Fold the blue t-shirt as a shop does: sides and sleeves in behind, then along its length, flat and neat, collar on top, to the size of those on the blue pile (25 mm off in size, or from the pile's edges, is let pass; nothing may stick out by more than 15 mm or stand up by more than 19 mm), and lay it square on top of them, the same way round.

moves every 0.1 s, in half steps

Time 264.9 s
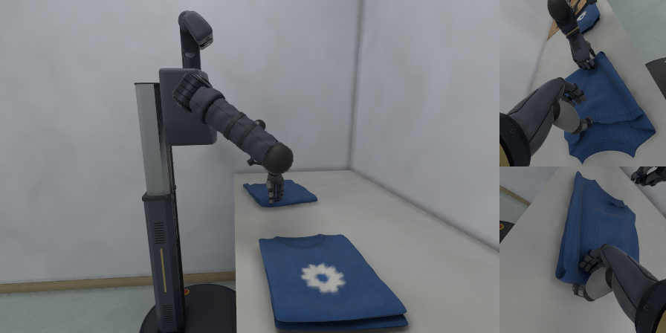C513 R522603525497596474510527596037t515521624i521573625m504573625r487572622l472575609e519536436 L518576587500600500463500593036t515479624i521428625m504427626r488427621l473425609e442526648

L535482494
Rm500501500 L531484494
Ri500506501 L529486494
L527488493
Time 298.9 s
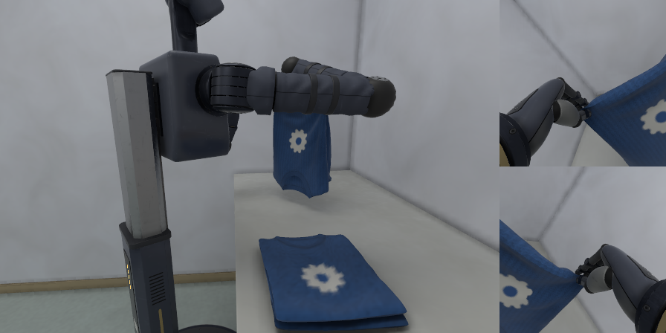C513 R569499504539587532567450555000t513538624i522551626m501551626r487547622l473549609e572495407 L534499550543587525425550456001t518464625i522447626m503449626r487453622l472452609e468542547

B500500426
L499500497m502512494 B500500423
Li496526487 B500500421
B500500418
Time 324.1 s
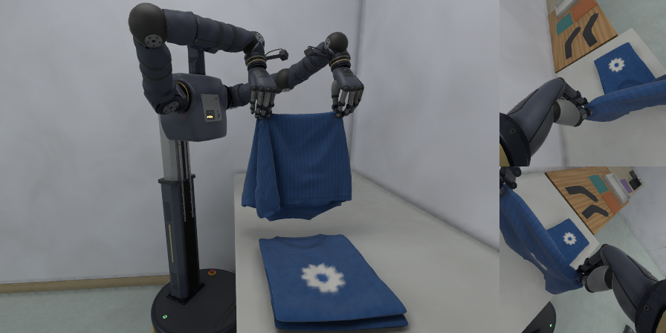C513 R511505455493598520533521408000t512542623i522551626m501551627r487547622l473549609e439451423 L569505459494598520474480594000t521463625i522446627m504451626r487453622l472452609e538473543

hold
hold
hold
hold
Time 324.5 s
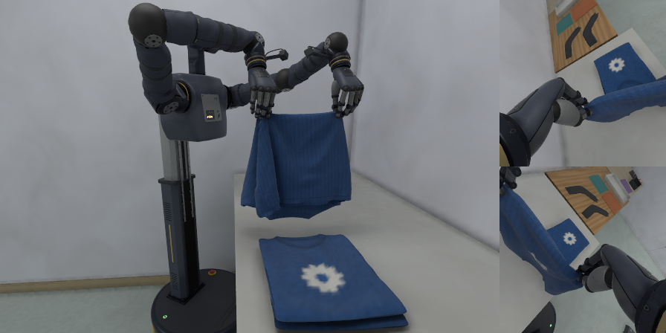C513 R511505455493598520533521408000t512542623i522551626m501551627r487547622l473549609e439451423 L569505459494598520474480594000t521463625i522446627m504451626r487453622l472452609e538473543

hold
hold
hold
hold
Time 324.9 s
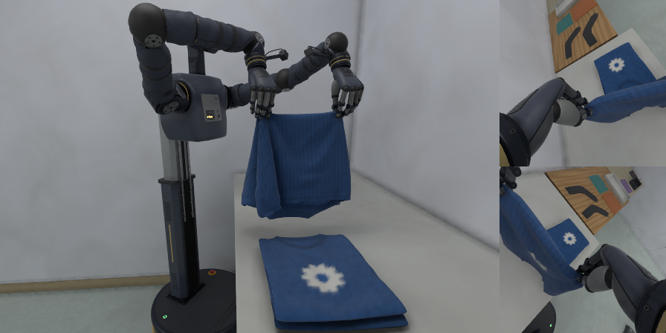C513 R511505455493598520533521408000t512542623i522551626m501551627r487547622l473549609e439451423 L569505459494598520474480594000t521463625i522446627m504451626r487453622l472452609e538473543

hold
hold
hold
hold
hold
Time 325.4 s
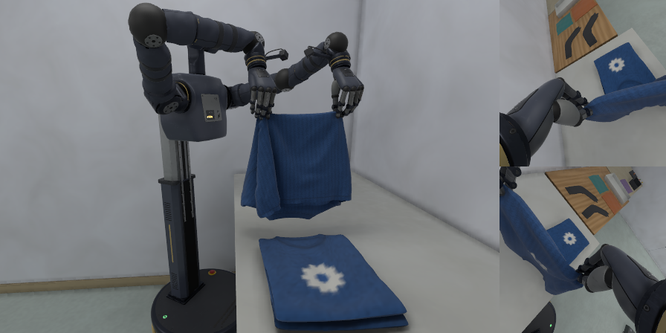C513 R511505455493598520533521408000t512542623i522551626m501551627r487547622l473549609e439451423 L569505459494598520474480594000t521463625i522446627m504451626r487453622l472452609e538473543

hold
hold
hold
hold
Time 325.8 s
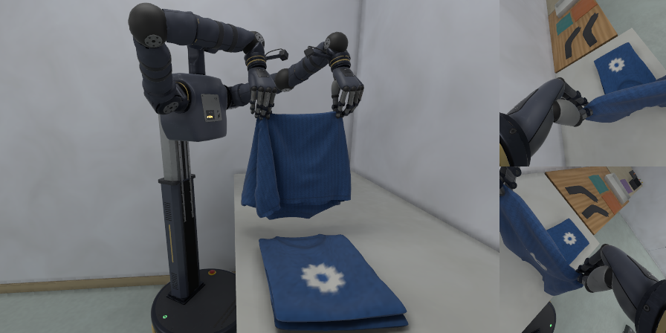C513 R511505455493598520533521408000t512542623i522551626m501551627r487547622l473549609e439451423 L569505459494598520474480594000t521463625i522446627m504451626r487453622l472452609e538473543

R501510493 L500510491
R502522483497500499500 L502522483497500499500e490502485
R502530478 L502530478e489506483
R503530480497500499500 L506530481497500499500e491512487
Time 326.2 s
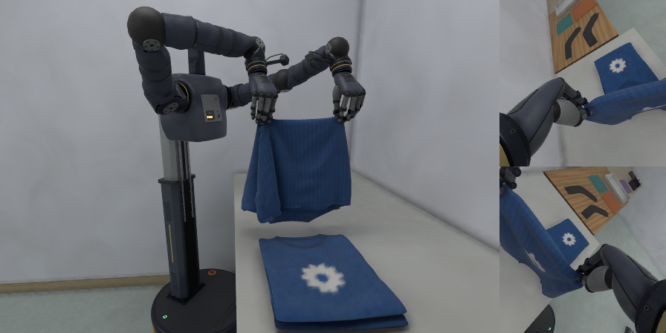C513 R511510452493598518533520407000t512542623i522551626m501551627r487547622l473549609e439453422 L570510455495598519474481595000t521463625i522446627m504451626r487453622l472452609e536474541

R503534489497500499500 L502534487497500499500
R502536499497500499500 L502534499
R500534513 L503536514
R500536527503500501500 L501536529502500499500
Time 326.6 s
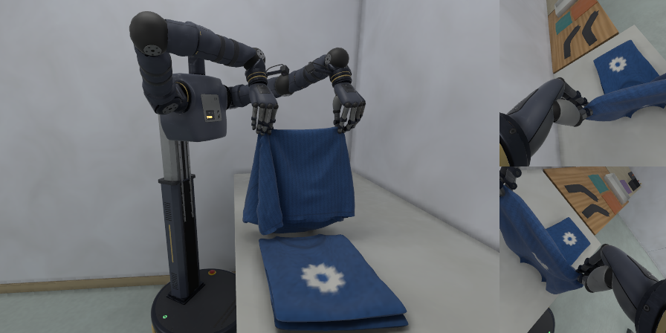C513 R512518452494598517533518407000t512542623i522551626m501551627r487547622l473549609e440456421 L570518456495598518474481595000t521463625i522446627m504451626r487453622l472452609e538478542

R500536543 L499536541503500501500
R499536550503500501500e535498511 L498536548504500503500
R498536553503500501500e537496515 L499538555504500503500
R496538554505500502500 L497538556504500503500
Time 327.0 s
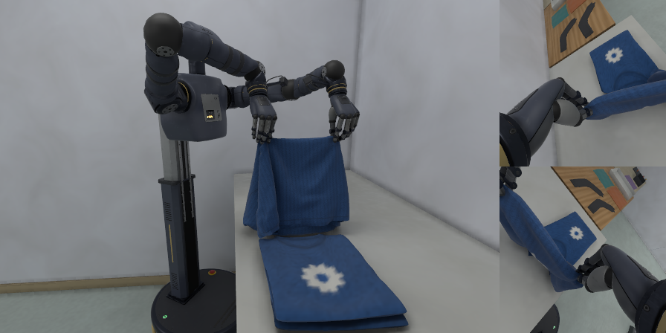C513 R512525461493598519533521408000t512542623i522551626m501551627r487547622l473549609e448456423 L570525465494598520474479594000t521463625i522446627m504451626r487453622l472452609e547483554

R496540549505498502500 L496540549504500503500
R498540544 L497540542504500500500
R497540538503498501500 L497540538504498500500
R498540535505498502500 L498540535504498503500
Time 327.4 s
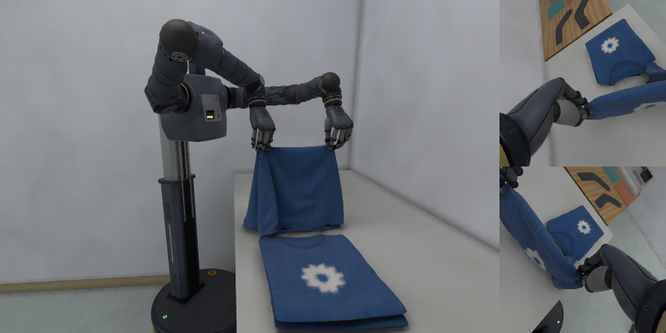C513 R511535472492597522534524409000t512542623i522551626m501551627r487547622l473549609e456459425 L569535476494597523473476593000t521463625i522446627m504451626r487453622l472452609e552488564

R499538532 L499538532504498503500
R498536530503498501500 L498536530503498501500
R499532528503498501500 L499532528503498501500
R498530526503498501500 L500528525503498501500
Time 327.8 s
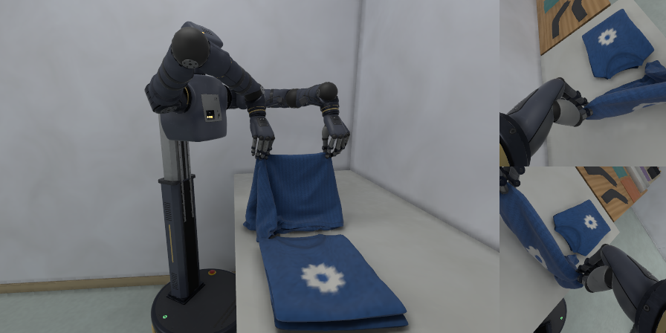C513 R511543479491596525534526410000t512542623i522551626m501551627r487547622l473549609e462463427 L569543482492597525472474592000t521463625i522446627m504451626r487453622l472452609e554492570

R498526522503498501500e521508509 L499526521503498501500
R498522517 L498522517
L498512510503500501500
R499504503
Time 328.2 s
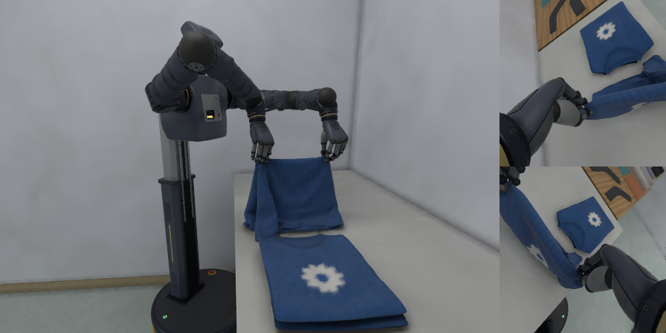C513 R511547482490596525535527410000t512542623i522551626m501551627r487547622l473549609e466464429 L569547485492596527471472592000t521463625i522446627m504451626r487453622l472452609e554494574

L497498499500500500500
hold
L500500500
hold
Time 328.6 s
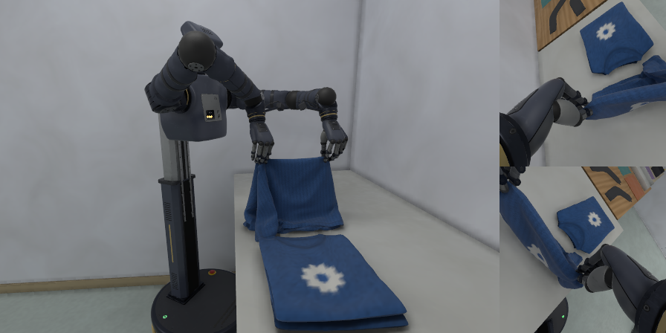C513 R511547481490596525535527410000t512542623i522551626m501551627r487547622l473549609e466464429 L569547485492596526471472592000t521463625i522446627m504451626r487453622l472452609e554494574

hold
hold
hold
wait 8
R499508512500498500500 L500508513
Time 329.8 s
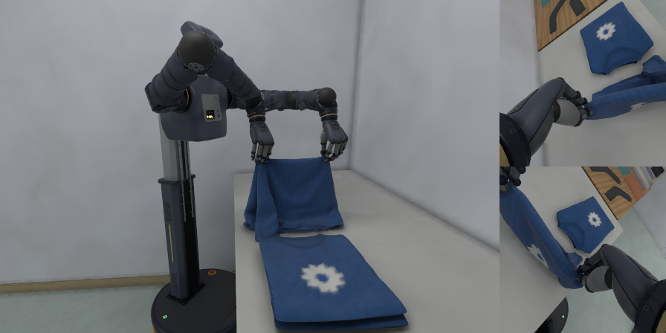C513 R511547481490596525535527410000t512542623i522551626m501551627r487547622l473549609e466464429 L569547485492596526471472592000t521463625i522446627m504451626r487453622l472452609e554494573

R500516525503498501500 L500516525
R500524534503498501500 L500524534503500501500
R499526537 L501526536
R498530539501498502500 L498530539503498501500
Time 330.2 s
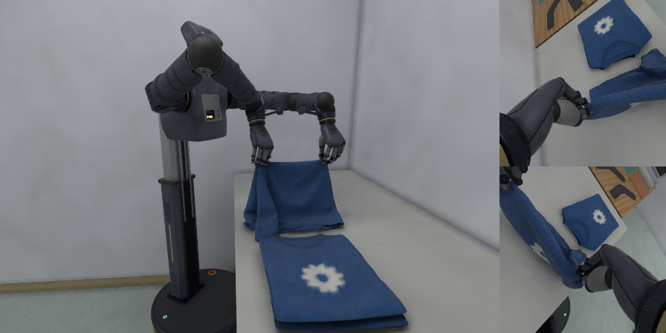C513 R511551488489596527536529411000t512542623i522551626m501551627r487547622l473549609e472467432 L569551491491596527471471591000t521463625i522446627m504451626r487453622l472452609e555496579

R497532542503496501500 L497532542
R496534545503496501500 L497534547503500501500
R496536549503496501500e540524533 L498536548503500501500
R498540553503496501500e542524537 L497540551504498503500
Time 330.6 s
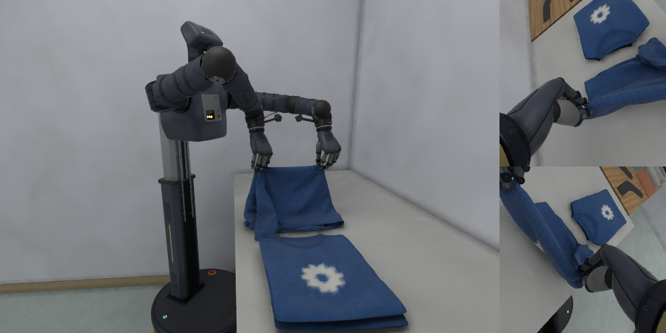C513 R510559498488595528538530413000t512542623i522551626m501551627r487547622l473549609e480472438 L568559501491595529471470591000t521463625i522446627m504451626r487453622l472452609e556500588

R498542553503496501500e540532538 L496542554
R496544554503496501500e535560533 L497544556503500501500
R496546556503494501500e530584527 L497544556503500501500
R496546556503494501500e526586529 L496546556e499510528
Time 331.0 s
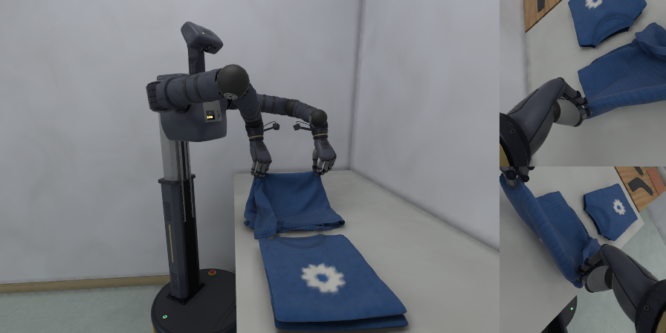C513 R510568510486595529541532415000t512542623i522551626m501551627r487547622l473549609e488485446 L568568513490595531470468590000t521463625i522446627m504451626r487453622l472452609e555504598

R496546556502494499500e522580534 L496546556503500501500e493510547
R496546556502494499500e519576537 L496546556e489516548
R496546556502492499500e518562543 L496548556
R497546556500492500500e512566541 L497546556
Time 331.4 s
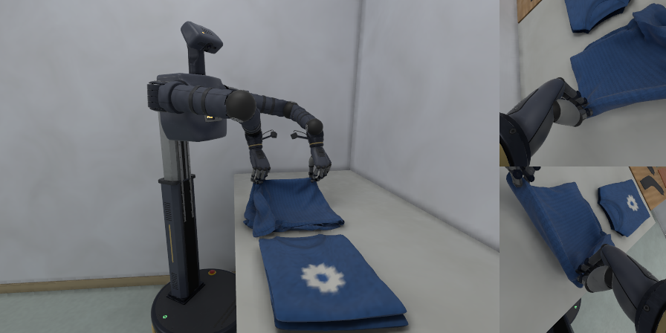C513 R509578522484594529545533417000t512542623i522551626m501551627r487547622l473549609e493500454 L567579525489594532470467590000t521463625i522446627m504451626r487453622l472452609e553506608

R496546554500494500500e508566541 L496544554
R496542549503494501500e503560541 L496542549503500501500
R495540547502492499500e497562538 L495540547
R496536545502490499500e492566536 L495538546
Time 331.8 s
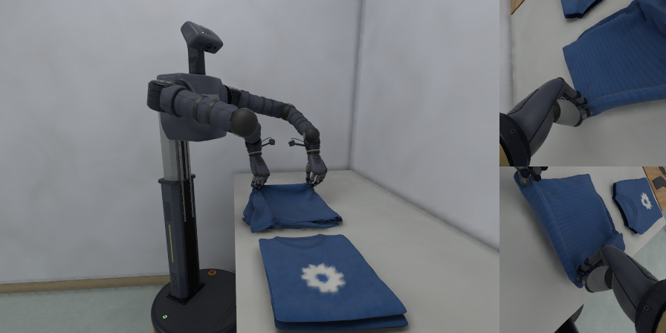C513 R508588533482594529549534420000t512542623i522551626m501551627r487547622l473549609e494514463 L566588536489594533471466589000t521463625i522447627m504451626r487453622l472452609e551509617

R495534543500490500500e489562535 L496534545
R496532540500490500500e488554533 L497532542
R499528537502492499500e486550530 L498528535
R499526532502492499500e484548526 L498526530
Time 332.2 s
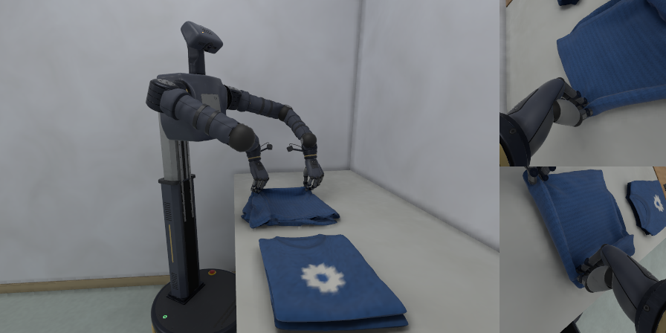C513 R508595542480594528555535424000t512542623i522551626m501551627r487547622l473549609e491526470 L566595545489594533471466589000t521463625i522447627m504451626r487453622l472452609e548511623

R498522526499494498500e483542524 L498520526
R497512515e490524514 L499510516
Re496508505 L498504505
R500500500
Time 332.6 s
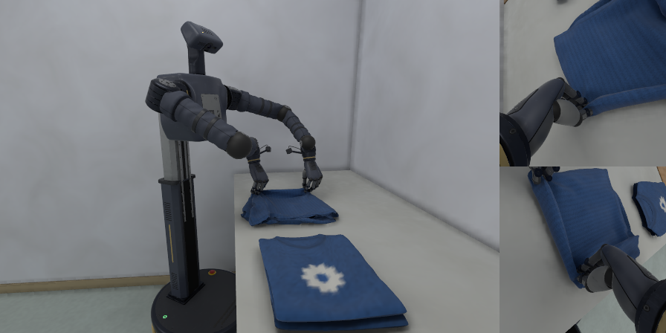C513 R507598545479594527557534425000t512542623i522552626m501551627r487547622l473549609e489532473 L566598549489594532471466589000t521463625i522447627m504451626r487453622l472452609e547511625

hold
hold
hold
hold
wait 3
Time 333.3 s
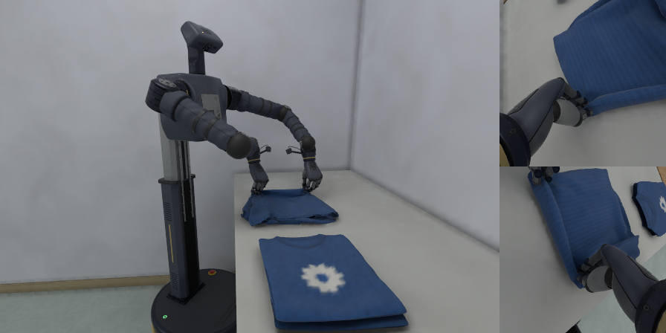C513 R508598545480594527557534425000t512542623i522552626m501551627r487547622l473549609e489532473 L566598549489594533471466589000t521463625i522447627m504451626r487453622l472452609e547511625

R500502500e495508498 L500500500
Rt506527486i497481491m504491494r500504500l499503501e491514500 L500502500t498468485i497521491m500506496r500496500l499496500
R498504501t504506496i499501499m502504498r499514501l497512502e489518501 L501504502t496489494i499501498m500492499r499486502l498486501
R499504503t503485501i499515500m502512498r500522501l500519501e489518501 L499504503t494510499i499486499m500478501r499478501l499478501
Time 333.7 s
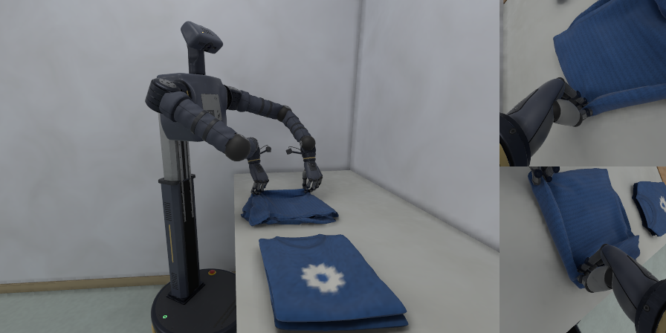C513 R508598545479594527557534425000t512542623i522553626m503554626r487552622l471554610e487535473 L566598549489594533471466589002t521463624i522445627m504448626r487448622l471446610e547511625

R499504503t503478502i499518500m501516499r500521500l500518500e488518502 L499504503t494516500i499483499m500484500r500484500l502483500
R499504503t502477502i499519499m501516500r501512499l501510499e488516502 L499504503t496519501i499484498m500486499r501492498l502490499
R499506503t500490500i500509499r501505499l501507499e488516504 L499504503t498510501i500492499m500494499r501493499l501494499
Rt500498500i500502499m500504500l501505499e490516503 L499504503t500502500i500498500m500497500
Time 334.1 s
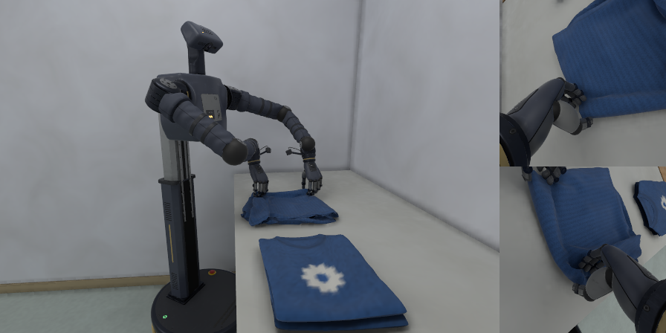C513 R508599546479594527557534425037t515520624i521573625m504572625r488572622l472571610e485538474 L565599549489594533471466589038t515480624i521427625m504428625r487431622l472428610e547512625

R499502503i500499500e488516502 L501504502
R499502503e488516502 Li500501500r500499500
hold
hold
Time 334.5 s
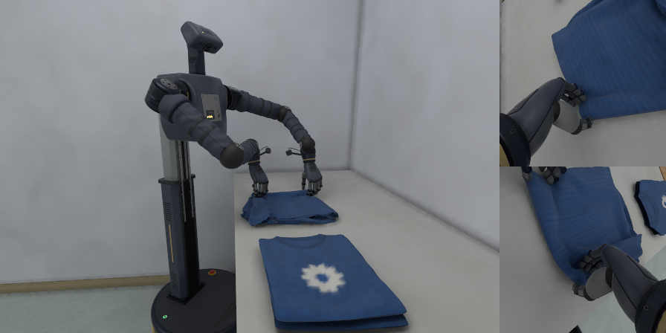C513 R507600546479594527557534425037t515521624i521572625m504573625r488573622l472575609e483541475 L566600550489594533471465589037t515479624i521427625m504428625r488427622l472426609e547512625

hold
L500500500
R500498500
R499480498e495506498 L500494500
R501462497e490510498 L500488500
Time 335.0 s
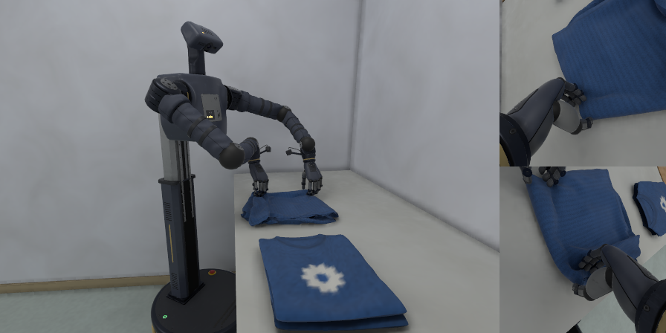C513 R508598546480594527557534425037t515521624i521572625m504573625r488573622l472575609e482542474 L566599550489594533471465589037t515479624i521428625m504428625r488427622l472426609e547512625

R499452494e497502495 L500484500
R498448492 L498482501
R501450488500496500500 L498482501
R502454486500492500500e518470482 L500480500
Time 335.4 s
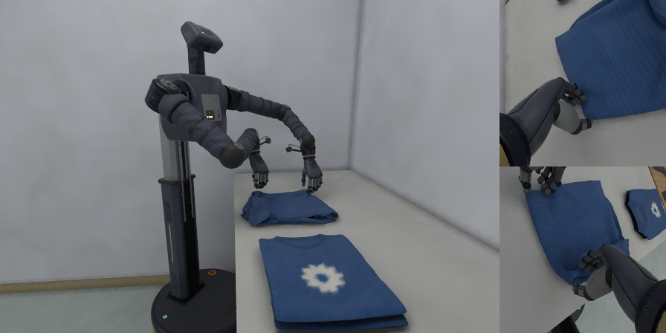C513 R508586544479594527559534426037t515521624i521572625m504573625r488573622l472575609e483540473 L566595550489594533471466589037t515479624i521428625m504428625r488427622l472426609e547510627

R504458478496486497500e520462474 L499478503
R506458468495480496500e516460467 L499478503
R506458456497478495500e519442450 L499478503
R510456445497476495500e519422436 L499476503
